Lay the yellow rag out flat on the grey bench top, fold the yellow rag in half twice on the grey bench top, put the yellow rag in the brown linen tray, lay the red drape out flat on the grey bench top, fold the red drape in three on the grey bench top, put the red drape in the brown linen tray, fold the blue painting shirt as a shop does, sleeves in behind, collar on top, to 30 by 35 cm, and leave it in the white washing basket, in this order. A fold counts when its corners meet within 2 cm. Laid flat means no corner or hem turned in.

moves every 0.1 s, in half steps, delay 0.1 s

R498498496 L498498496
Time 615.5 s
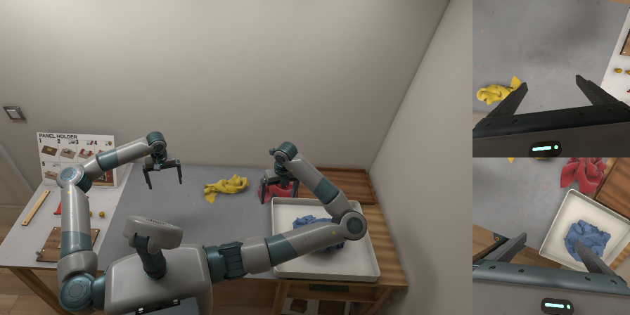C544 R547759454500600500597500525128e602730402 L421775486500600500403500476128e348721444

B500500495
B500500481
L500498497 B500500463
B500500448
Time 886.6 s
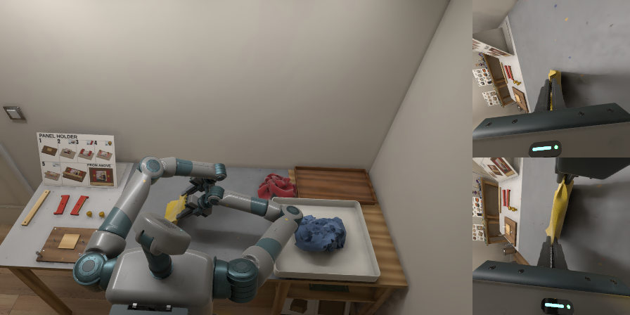C544 R434815467429570504570571500004e562779441 L436816502429571504571571500005e413732467

hold
L499498499
hold
R499498499 L499498499
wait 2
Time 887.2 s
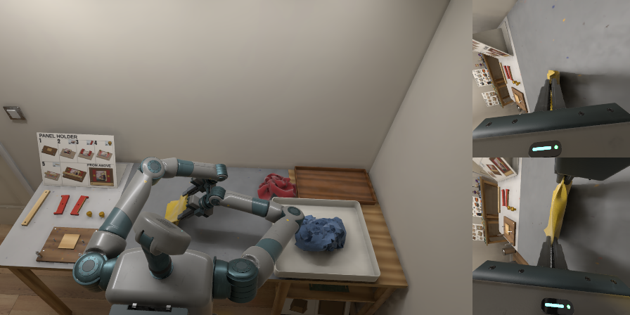C544 R435816467429570503570571500004e563779441 L436816502429571504571571500005e413732467

R501502499 L501502499
R508506497 L508506500
R520514496 L518514501500500503500
R531522496 L530522500
R537528498500500503500 L535528500
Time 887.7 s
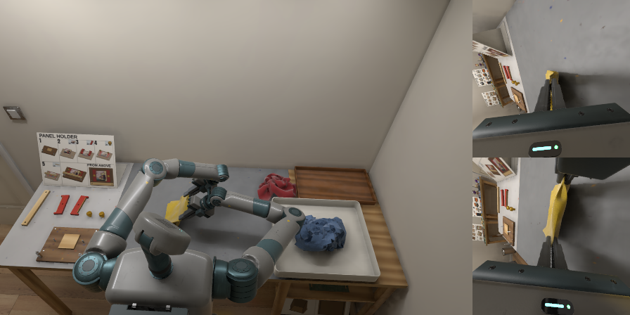C544 R437818467429570504570571500004e565780439 L439818503429570503570571500005e417735466

R540532498 L537530498502500504500
R540532498500500503500 L537532498502500504500
R539532495500500503500 L535530497502500504500
R539530495502500504500 L538530497502500504500
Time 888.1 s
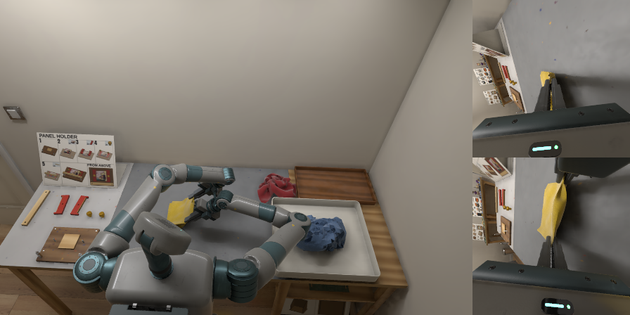C544 R444823467428569504569572500004e571782433 L445823503427569503569573500005e425742463

R541528494500500506500 L539528495502502504500
R541528494 L539528495502502504500
R541528494500500503500 L539526495502502504500
R534524496 L537522498
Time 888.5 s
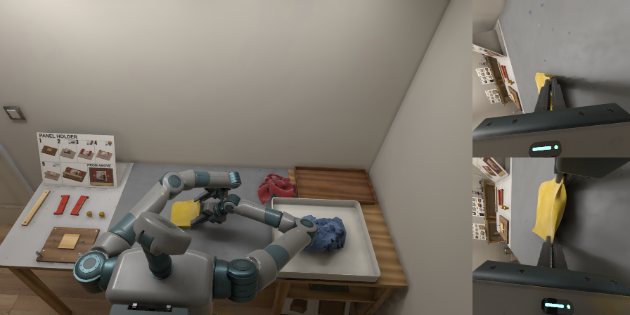C544 R451828466426567504567574500004e577784426 L452828502426567503567574500005e435749459

R527520497 L528516499e545554471
R515512498 L517510499
hold
R501502499
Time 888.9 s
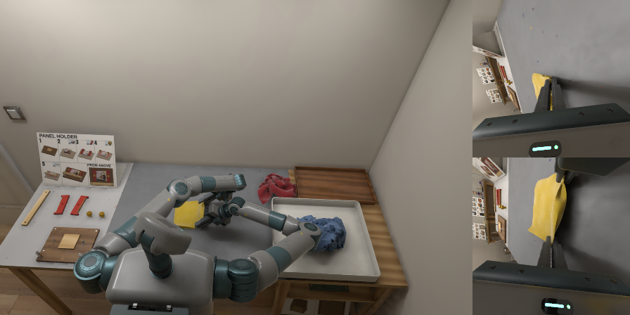C544 R455831466426567504567574500004e579784423 L456831502425566504567575500005e440755456

R500500497
hold
hold
R497498497500500500509 L497498497500498500514
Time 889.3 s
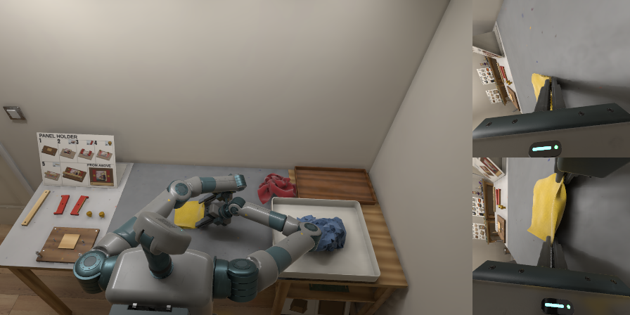C544 R455831466426567504567574500004e579784423 L456831502425566504566575500005e440755456

L497498497500498500508
hold
hold
hold
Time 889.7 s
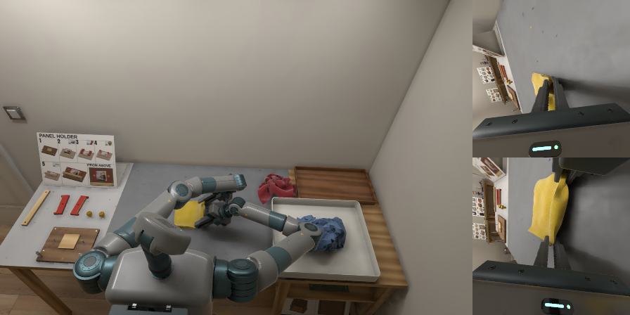C544 R455831466426567504567574500012e579784423 L456831502425566503566575501013e440756455

hold
L499500499
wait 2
R501498499 L504494498501502496500
R504494498500498497500 L513490498501502493500
R518488498500498492500 L525484499501502490500e504496498
R532482497499498489500 L535480497501502487500e506506497
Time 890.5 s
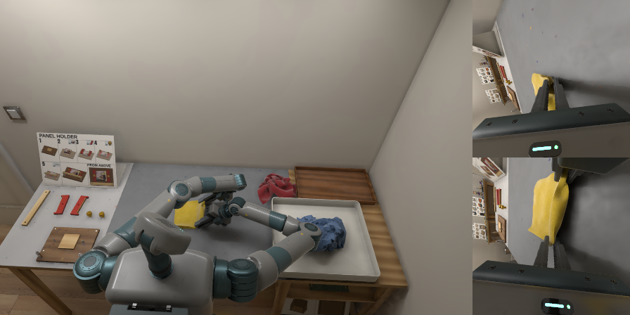C544 R455831466426567504567574500013e579784423 L457830502426567504567574500013e440755456

R544478496501500484500 L541478494501500484500
R547478496499500480500 L542478495499500480500
R549476496499500475500 L544478496499500475500
R547474496499500469500 L545476498499500472500
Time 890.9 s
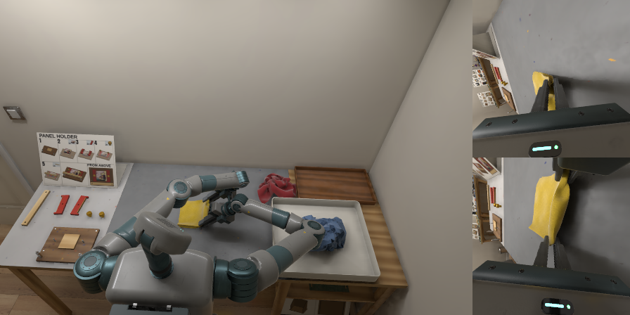C544 R462827466432573503573568500013e582777424 L464827502433574504574567500013e440753456

R541468497500500465500 L540470498498500466500
R532462497500500462500 L534464498498500463500
R527454497500500462500 L524456497500500462500
R521450498498500463500e469434555 L515452495498500463500
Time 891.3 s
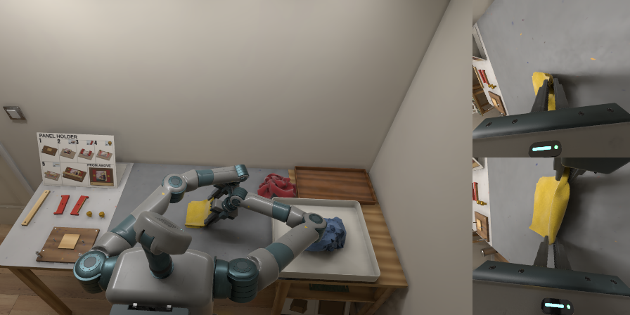C544 R468823466445583503583555500013e582771428 L471823502445583503583555499013e434748459

R517448496498500466500 L511448497497500465500
R511448497499500469500 L508448497497500468500
R506456497499500475500 L504456496497500476500
R501468499498500482500 L500468494499500483500
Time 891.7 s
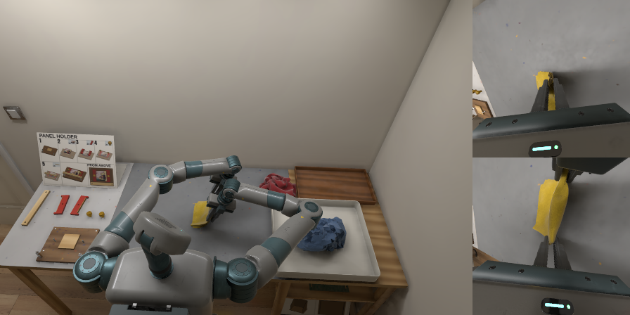C544 R472815465462592502592538499013e577761436 L473816502463593503593537498013e421741465

hold
hold
hold
hold
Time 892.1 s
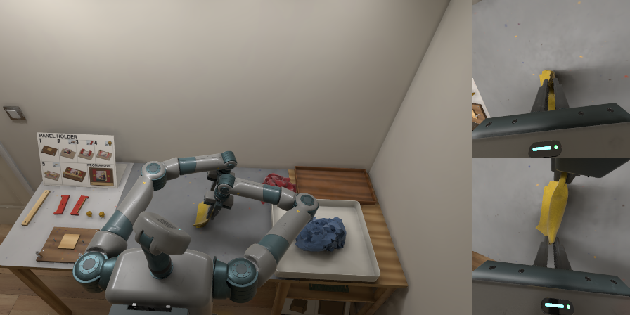C544 R472812466469595501595531499013e573756440 L473812502469595502595531498013e416738467

hold
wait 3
R496498499 L496498499
hold
hold
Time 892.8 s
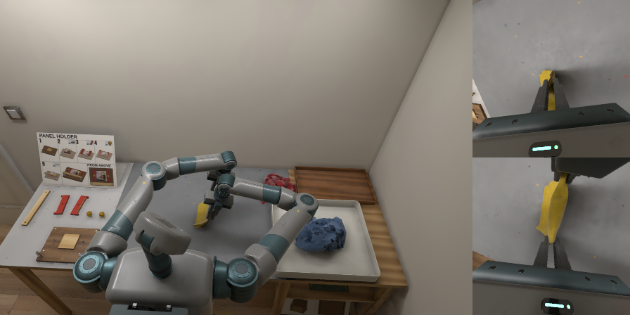C544 R472812466469595501595531499013e573756440 L473812502469595502595531498013e416739467

hold
L497498497
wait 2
R499498499500500500493 L497498497500500500493
R499498499500500500493 L497498497500500500493
R499498499500500500493 L497498497500500500493
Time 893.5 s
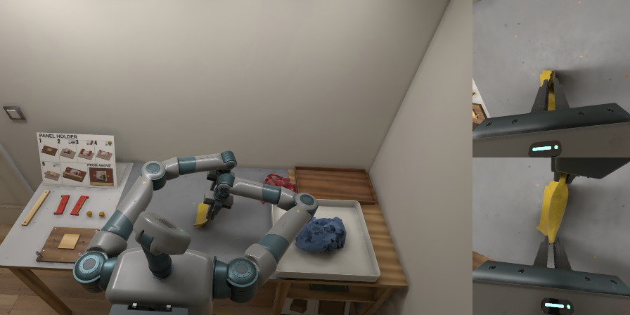C544 R472812466469595501595531499013e573756440 L473812502469595502595531498013e415739467

hold
hold
hold
L499498499500498500490
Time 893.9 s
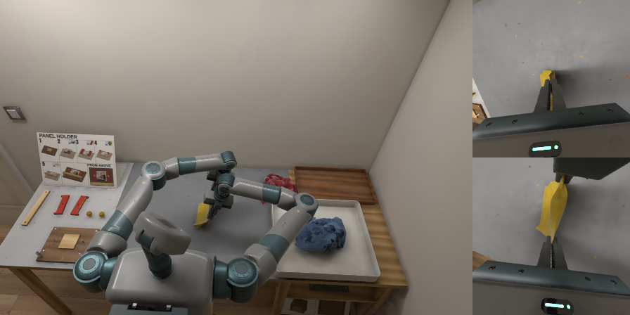C544 R472811466469595501595531499004e573756440 L473812502469595502595531498006e415739467

hold
hold
hold
hold
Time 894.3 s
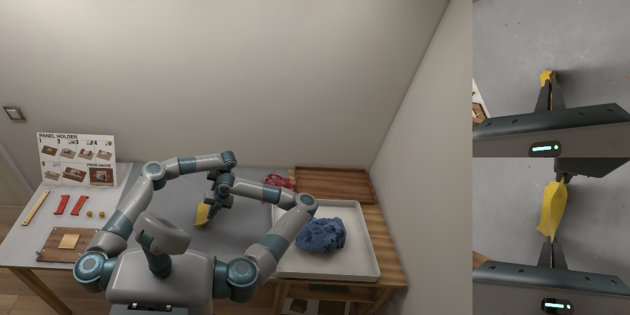C544 R472812466469595501595531499004e573756440 L473812502469595502595531499005e416739467

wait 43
R496486496 L497486497
R493472496501500501500 L494470497
R484452494502500504500 L484448497500500503500
R473440494502500507500 L471434496499500507500e494452497
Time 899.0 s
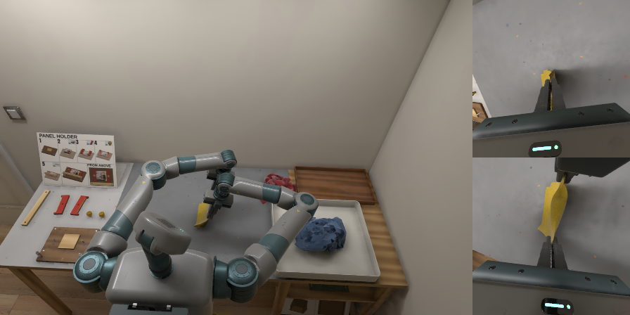C544 R471808465468595502595532499004e573755441 L472808502469595502595531499005e415736467

R450442495501500511500 L449440497499500513500e486442498
R429454501502500515500 L428456499499500518500e480440498
R412470501501500520500 L412472499501500520500e470444500
R402478503501500520500 L406480499500500521500e469446499
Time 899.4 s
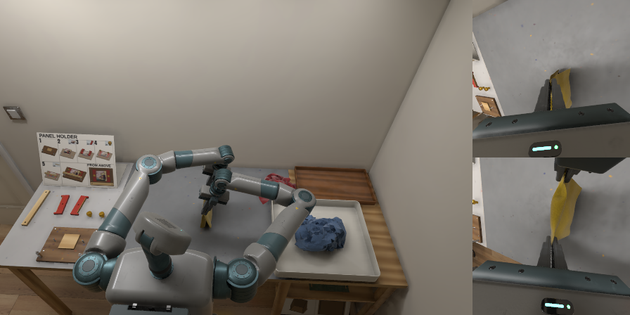C544 R462800466461592502592539499004e568753444 L463801502461592502592539499005e411727467

R400486503500500521500 L401486499500500521500e467450497
R400490503501500520500 L402488500500498521500
R400496503502500521500 L401494502501498520500
R400498506502500518500 L404496502499498518500
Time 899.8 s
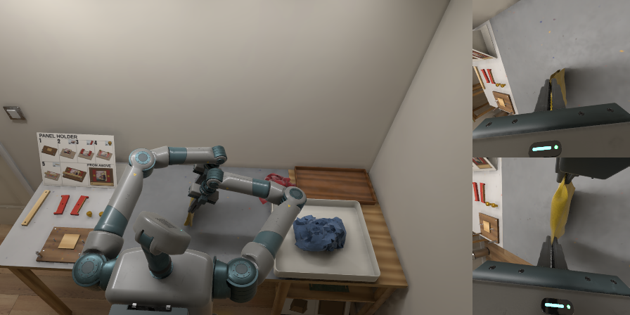C544 R446799467451587502587549499004e560757449 L447799502451587502587549499005e405719467

R401500505501500517500 L407498502501500517500
R401502502501500517500e440526524 L408500500499500516500
R405502500502500515500 L408500500501500514500
R408504497502500515500 L405502500501500514500
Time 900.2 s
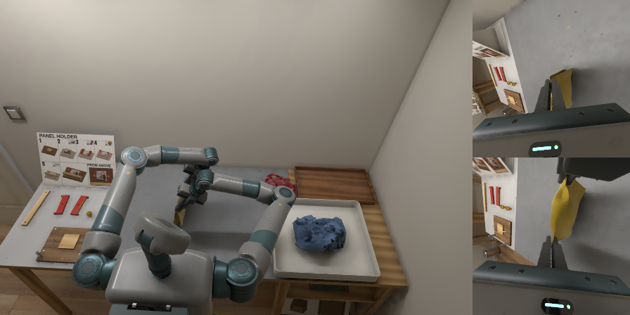C544 R430799468444583503583556500004e550761453 L432799503444582502582557499005e396718468

R408506497502500515500 L407502502501500517500
R412510499501500517500 L414508500501500517500
R436520499501500520500 L441520500501500520500
R472534499501500520500 L473536500501500520500
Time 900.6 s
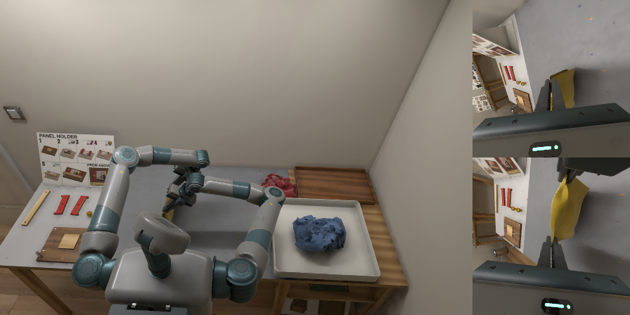C544 R417801468438578503578562500004e542765456 L420800503437578503578563499005e390717468

R514544499501500517500 L513548498501500517500
R547546499502500513500 L542550495502500513500
R568546497 L561548496
R578544495502500507500 L568544497500500506500
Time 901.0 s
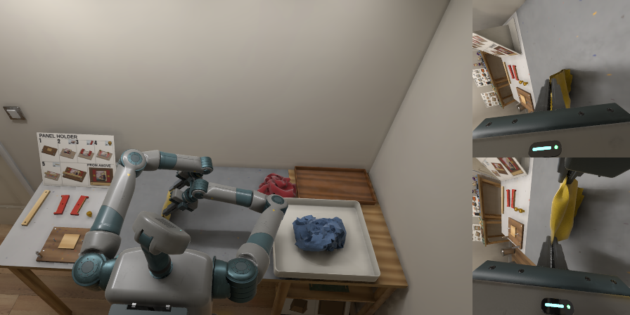C544 R419808468431572503572569501004e546774452 L421808504431572503572569500005e396723469

R580544495 L572542498
R580546495499500504500 L574542499502502504500
R578546495499500504500 L575544498502502504500
R575548492499500504500 L575546495502502504500
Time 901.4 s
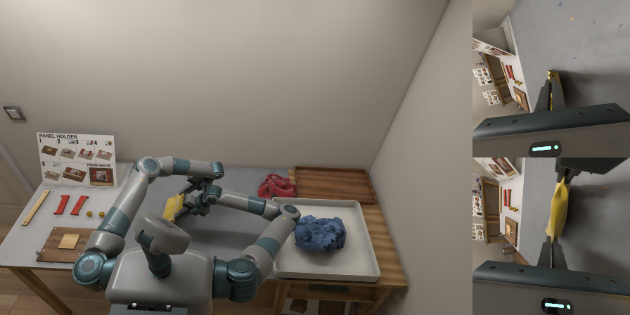C544 R434816467429570503570571501004e562780440 L435816503429570503570571500005e413734467

R569550492 L573548494502500504500
R566554495502500504500 L573550491502500504500
R566554495 L570552491502500504500
R568552494500500503500 L565548491502502504500
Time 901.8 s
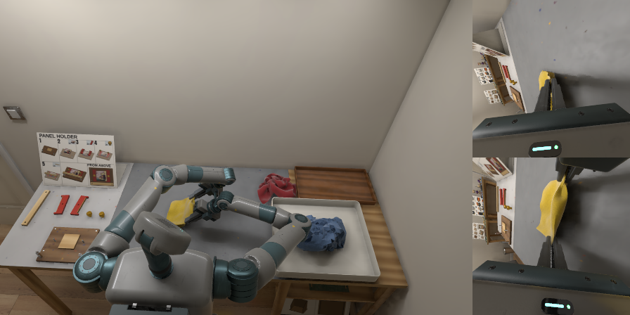C544 R445825467427568504568573501004e572784431 L447824503427568503568573500005e428744462

R558540493 L552538493
R544528494 L538526494
R524516497 L520514496
R510508498500500500500
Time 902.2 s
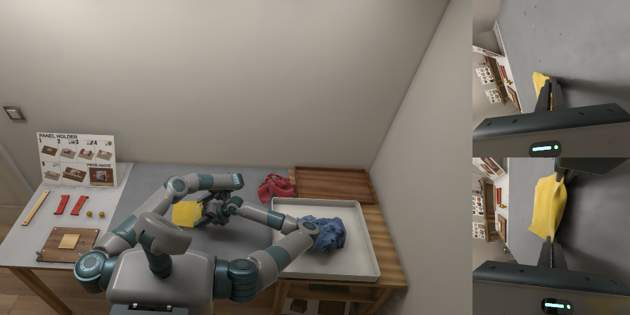C544 R454830466426567504567574501004e578785424 L455830502426567503567574500005e438752457

hold
hold
hold
hold
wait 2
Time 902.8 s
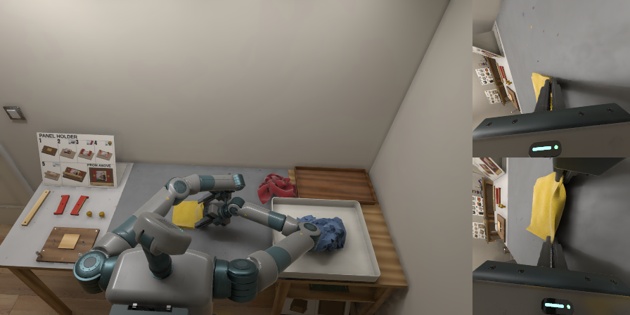C544 R454831466426567504567574501004e579785424 L455830502426567504567574500005e438752457

R496496499500500500526e499494504 L497498497500500500525
hold
R493492499 L496496499
R497502500 L499502499
R494498500 L499500499
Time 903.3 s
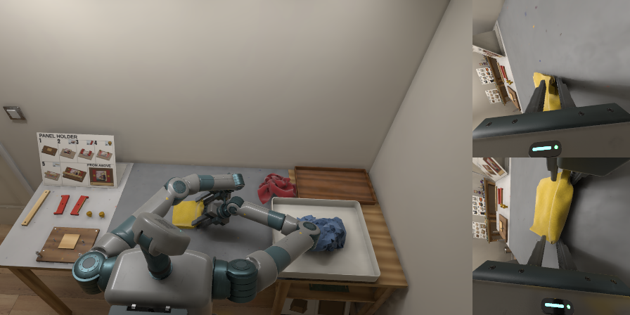C544 R453829466425566504566575501028e578784424 L454829502426567504567574500028e438752457

R492496500 L497498497
R492496500 L497496497
R492496500
R493496499500500500500
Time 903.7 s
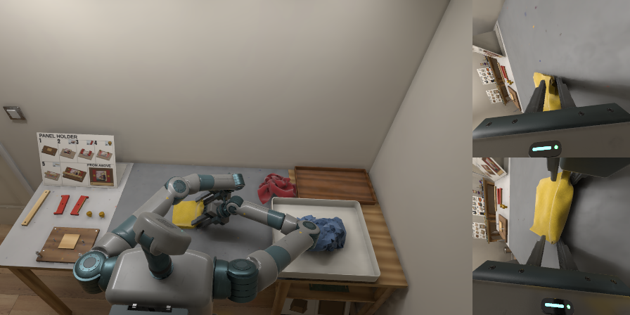C544 R452829466426567503567574500030e577784425 L454829502426567504567574500030e437751458

hold
hold
hold
L496498499
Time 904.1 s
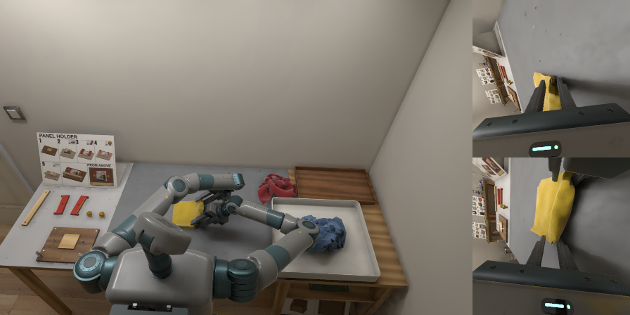C544 R452829466426567503567574500030e577784426 L454829502426567504567574500030e437751458

hold
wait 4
R504498498 L506498497
R514498499500500497500 L514496496501498499500
R528498499501502493500 L528494493500498494500
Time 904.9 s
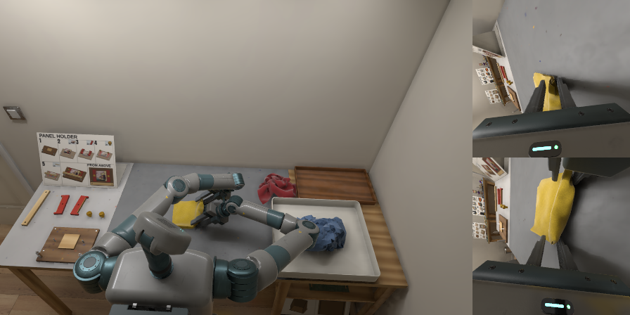C544 R452829466426567503567574500030e577784426 L454829502426567504567574500030e437751458

R539494495499502489500 L539494492501498490500e522514485
R546494494501500484500 L546494494501500484500e515520489
R548492495501500482500 L551496495501500482500e511524491
R549494493500500476500 L551494495500500476500
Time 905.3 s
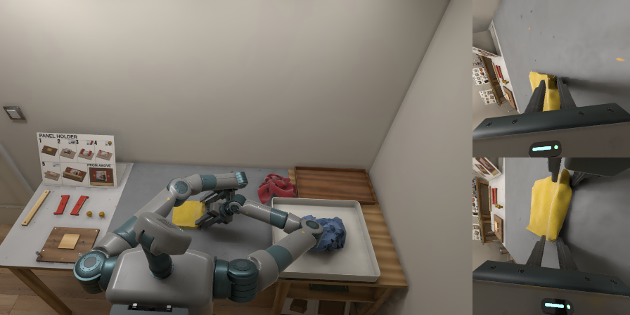C544 R460828466431572504572569500030e581779424 L462828502431572503572569501030e440753456

R551494495499500472500 L551494492499500472500
R551490495499500469500 L549488493499500469500
R548486495497500468500 L545484495499500469500
R541478497498500466500 L535474497500500467500
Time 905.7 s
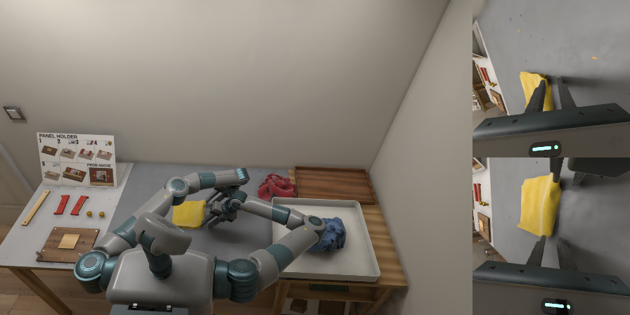C544 R468827465443582503582557499030e582773426 L471827501443582502582557500030e437750458

R532466497498500466500 L527464497498500466500
R523456499498500466500 L517456496498500466500
R515452498499500469500e471442547 L511450497499500469500
R510450498499500475500 L507448495499500475500
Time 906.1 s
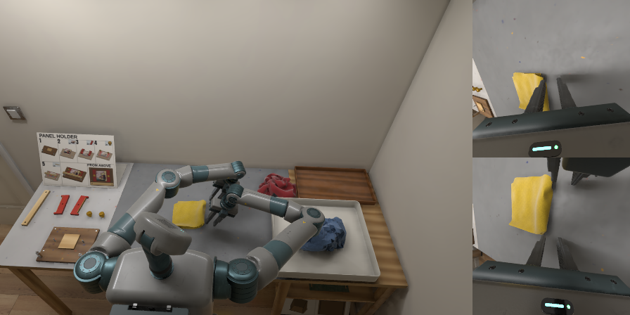C544 R472822465457590503590543499030e580768431 L475822501457590502590543500030e429745462

R508452500499500480500 L504450496499500480500
R504460498499500486500 L501460496499500486500
R501470499498500490500 L501470496498500490500
R500482497
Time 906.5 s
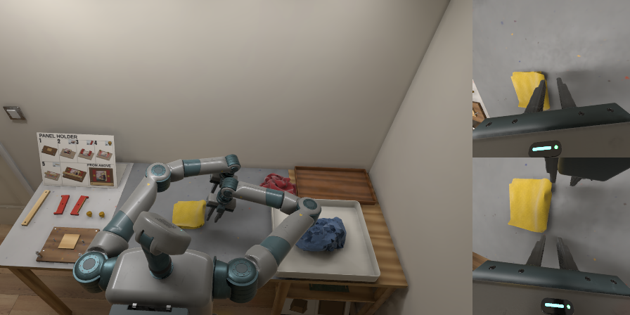C544 R474814465468595502595532499030e576758437 L476814501468595502595532499030e420739466

hold
L499496499
hold
hold
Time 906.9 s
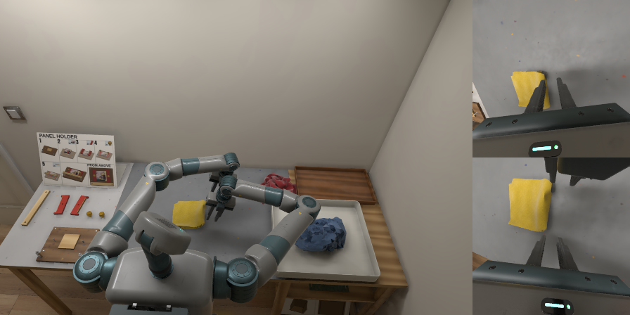C544 R474814465469595502595531498030e575758438 L476814500469595501595531499030e419738466

hold
L484498499501500499470
L467498500501500496500
L443496500501500493500e426506519
R497498500501500499500 L422496499499500489500
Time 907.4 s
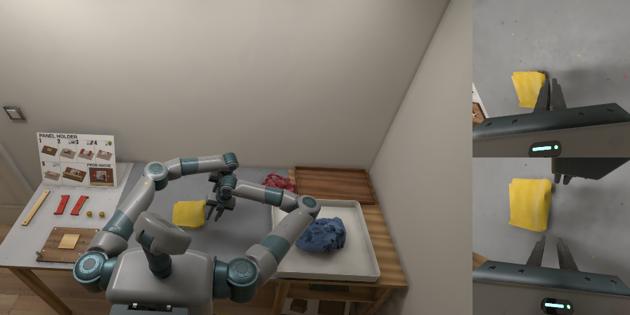C544 R474814465469595502595531498030e575758438 L473814501470595502595530499000e413738467

L409502499499500489500
L405504497498498487500
L405506495498500487500
L405506495499500489500
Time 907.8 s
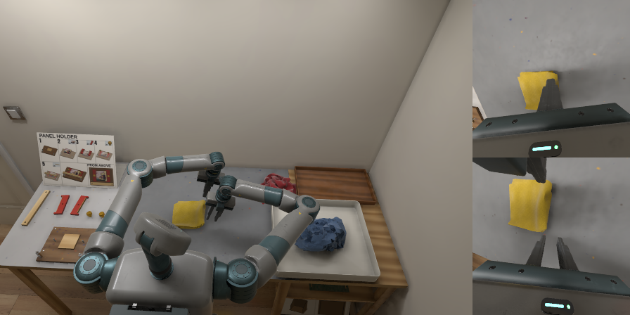C544 R474813465469595502595531499030e575758438 L459814501476597502597524499000e393739470

L406508496499500489500
R498498496 L408510497499500489500
L408516497498500490500
L406522496498500490500
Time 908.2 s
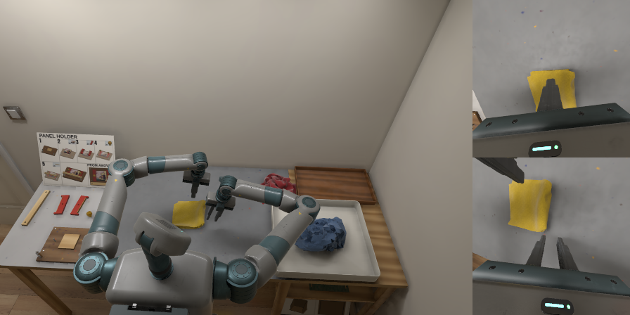C544 R474814465469595502595531499030e575758438 L444816501483598502598517499000e375740470

L409534496498500490500
L411542497498498490500
L413552497500500492500
L420558495500500492500
